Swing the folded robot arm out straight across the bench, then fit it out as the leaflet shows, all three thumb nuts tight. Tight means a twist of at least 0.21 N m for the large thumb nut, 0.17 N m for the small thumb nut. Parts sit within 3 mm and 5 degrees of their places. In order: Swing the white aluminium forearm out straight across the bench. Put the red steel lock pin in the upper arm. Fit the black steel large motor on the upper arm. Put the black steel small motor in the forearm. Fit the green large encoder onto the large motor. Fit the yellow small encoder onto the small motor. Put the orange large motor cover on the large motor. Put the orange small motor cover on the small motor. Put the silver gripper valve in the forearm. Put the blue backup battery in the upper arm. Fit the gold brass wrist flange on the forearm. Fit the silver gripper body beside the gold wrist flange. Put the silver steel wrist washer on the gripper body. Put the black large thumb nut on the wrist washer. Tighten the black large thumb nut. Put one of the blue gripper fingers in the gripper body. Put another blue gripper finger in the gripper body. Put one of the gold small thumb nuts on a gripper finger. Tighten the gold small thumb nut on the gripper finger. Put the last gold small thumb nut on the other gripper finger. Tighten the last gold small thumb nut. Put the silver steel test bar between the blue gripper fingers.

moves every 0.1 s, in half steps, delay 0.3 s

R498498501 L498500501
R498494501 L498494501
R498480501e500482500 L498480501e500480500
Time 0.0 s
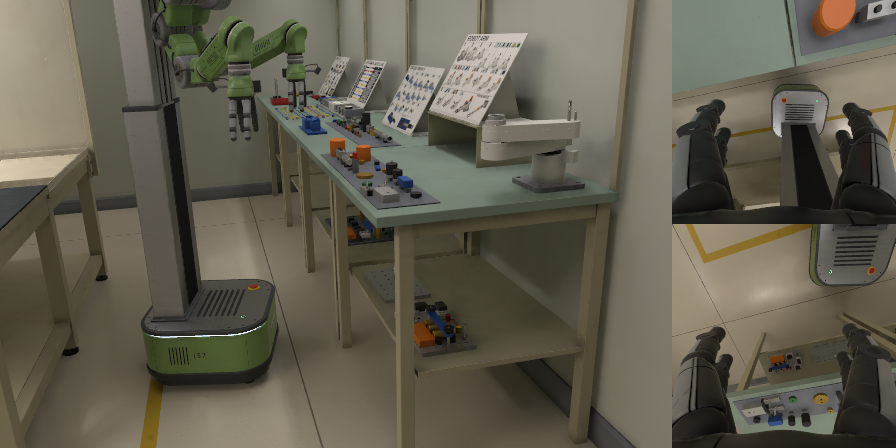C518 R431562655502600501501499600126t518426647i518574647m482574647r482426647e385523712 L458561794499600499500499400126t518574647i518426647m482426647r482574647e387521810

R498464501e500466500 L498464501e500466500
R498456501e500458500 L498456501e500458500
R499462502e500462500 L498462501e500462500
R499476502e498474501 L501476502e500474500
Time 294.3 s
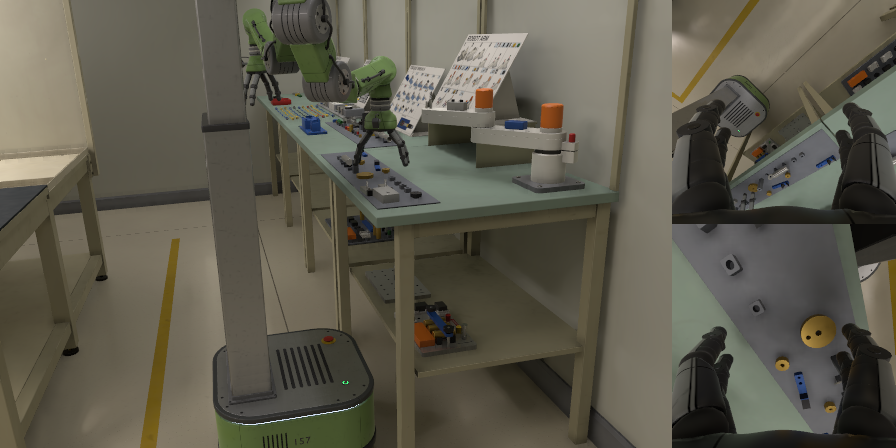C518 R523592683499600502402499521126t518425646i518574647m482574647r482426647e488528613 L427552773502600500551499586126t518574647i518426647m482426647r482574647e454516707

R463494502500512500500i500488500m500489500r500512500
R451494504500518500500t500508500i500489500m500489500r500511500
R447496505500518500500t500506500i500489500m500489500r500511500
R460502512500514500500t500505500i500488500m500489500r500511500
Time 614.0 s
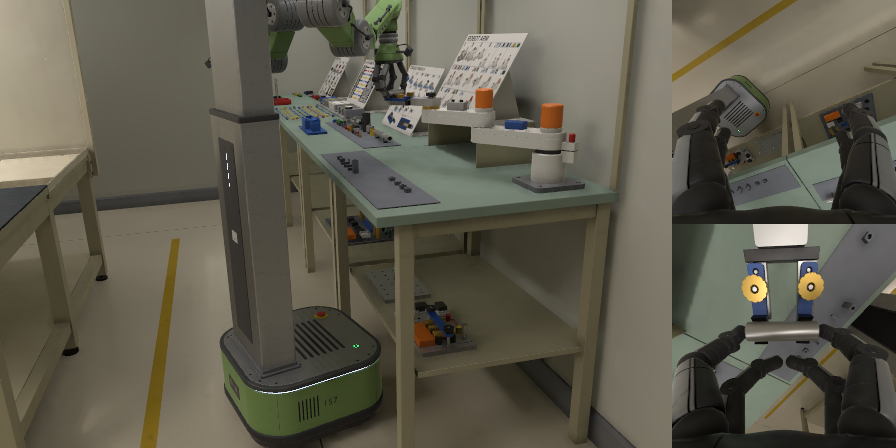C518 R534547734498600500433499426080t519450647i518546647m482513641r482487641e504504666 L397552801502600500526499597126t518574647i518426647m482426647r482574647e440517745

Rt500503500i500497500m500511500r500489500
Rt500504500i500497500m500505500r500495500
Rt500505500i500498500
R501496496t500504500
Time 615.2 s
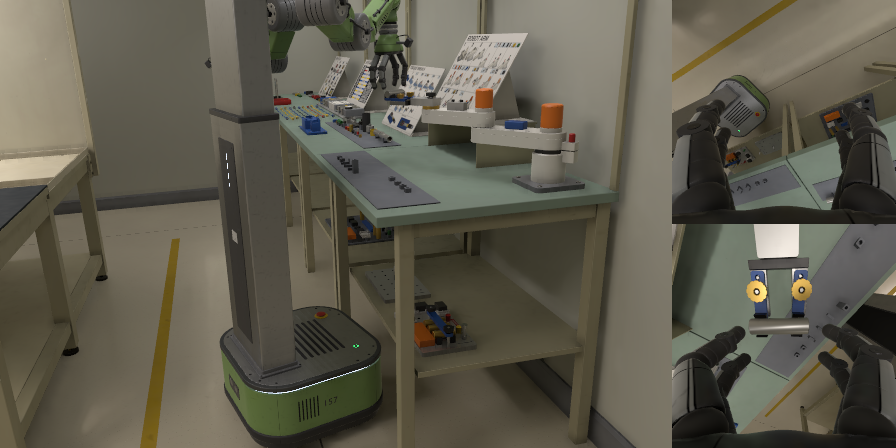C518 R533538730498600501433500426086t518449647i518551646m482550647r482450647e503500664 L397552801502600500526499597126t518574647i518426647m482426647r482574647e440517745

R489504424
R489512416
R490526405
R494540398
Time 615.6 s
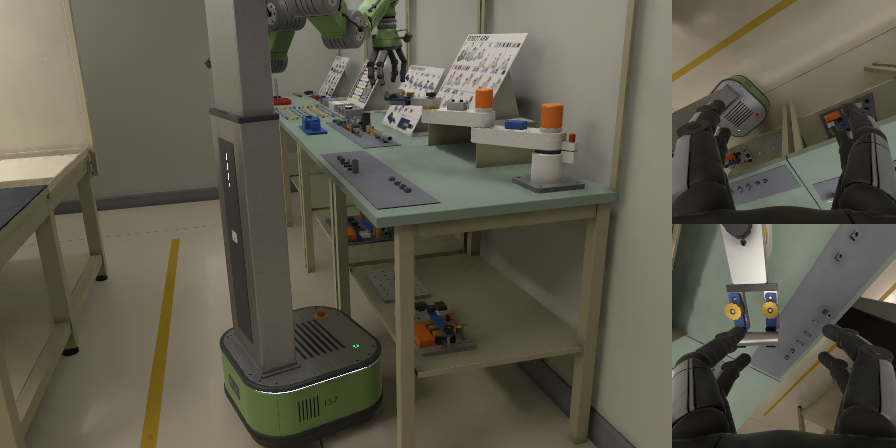C518 R531537716498600501433500426086t518449647i518551646m482550647r482450647e498499652 L397552801502600500526499597126t518574647i518426647m482426647r482574647e440517745

R497550407
R500552425
R503544445
R505530465
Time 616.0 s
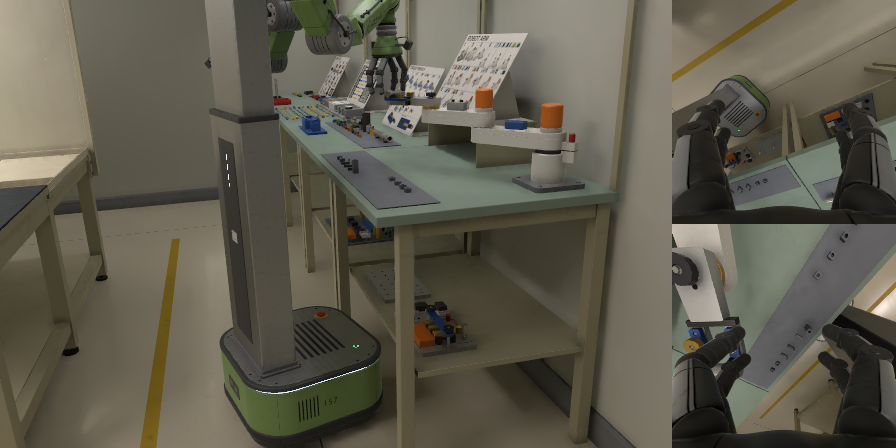C518 R529544697498600502433500426086t518449647i518551646m482550647r482450647e488503636 L396552801502600500526499597126t518574647i518426647m482426647r482574647e440517745

R501516483
R500506494
hold
hold
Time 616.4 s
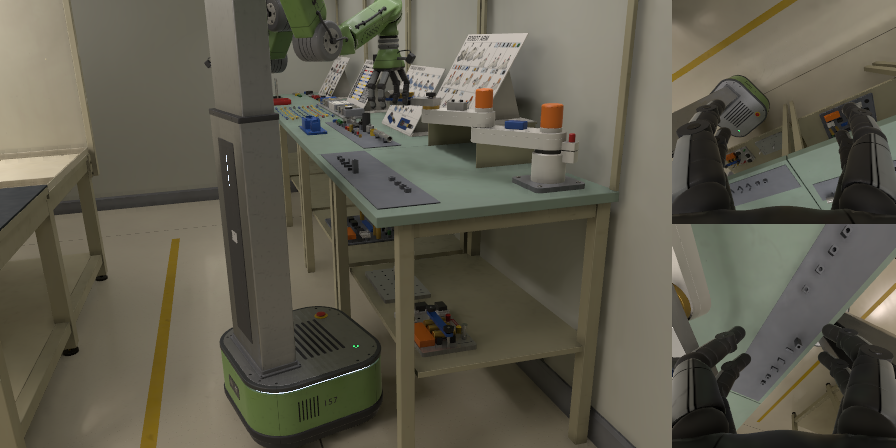C518 R530551689498600501433499426086t518449647i518551646m482550647r482450647e482505632 L396552801502600500526499597126t518574647i518426647m482426647r482574647e440517745

hold
hold
R502500499
hold
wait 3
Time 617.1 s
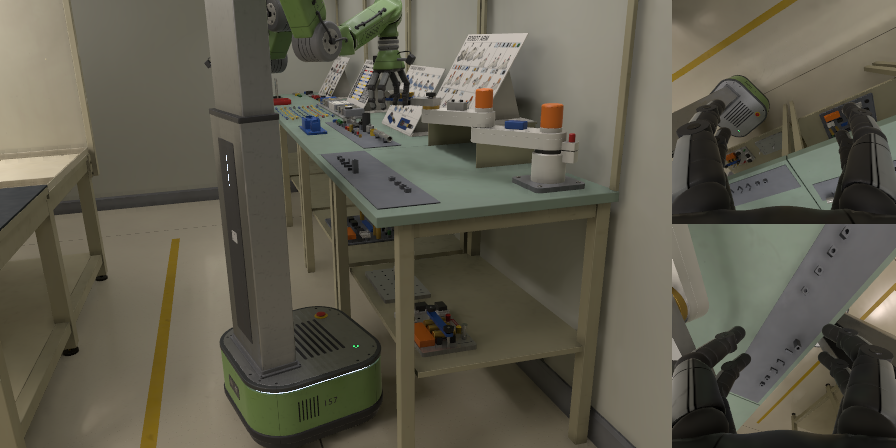C518 R530551689498600501433499426086t518449647i518551646m482550647r482450647e483505632 L396552801502600500526499597126t518574647i518426647m482426647r482574647e440517745

hold
hold
hold
hold
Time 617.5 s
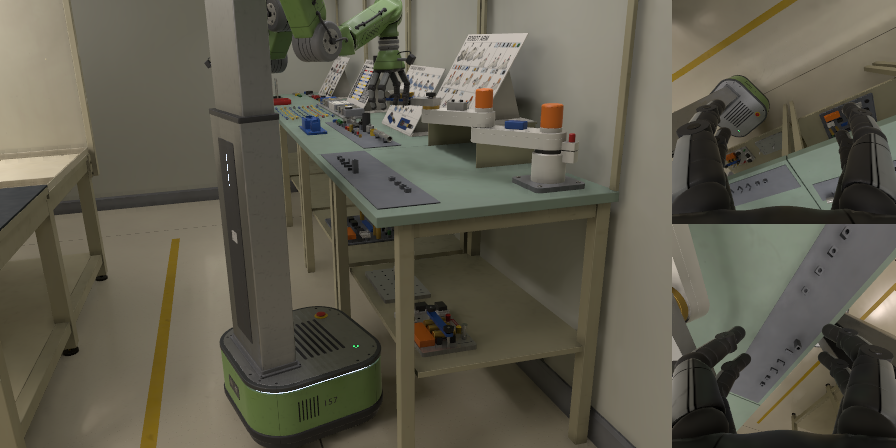C518 R530551689498600501433499426086t518449647i518551646m482550647r482450647e483505632 L396552801502600500526499597126t518574647i518426647m482426647r482574647e440517745

hold
hold
hold
hold
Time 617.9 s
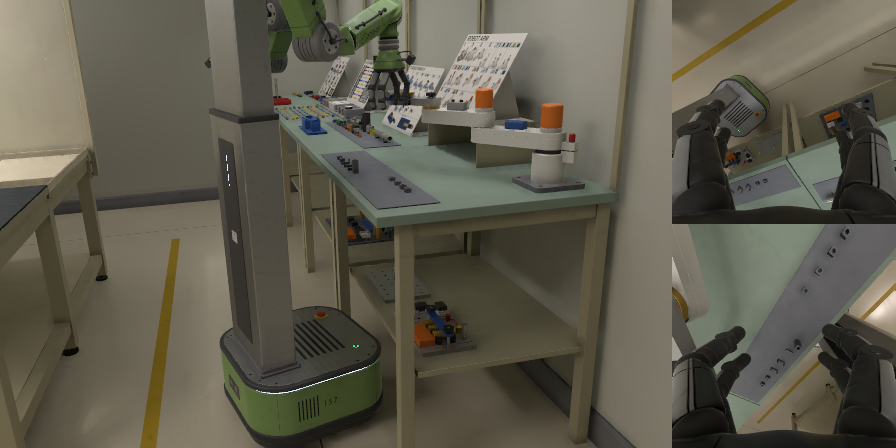C518 R530551689498600501433499426086t518449647i518551646m482550647r482450647e483505632 L396552801502600500526499597126t518574647i518426647m482426647r482574647e440517745

done
